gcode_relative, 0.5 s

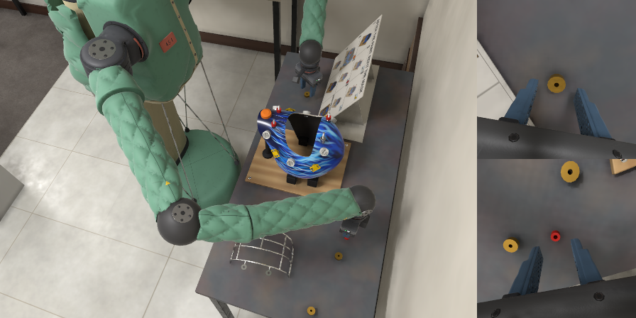R 885 -277 795, -1 0 -100, 2 100 0, 38. L 548 260 761, 0 0 -100, -87 50 0, 48. Base. Camera 880 -822 2044, -30 44 -85, 90 43 -10

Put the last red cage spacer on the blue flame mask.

T1 G91 G1 X2.6 Y-3.9 Z-32.1 A0.3 B0.0 C0.6 S38.1
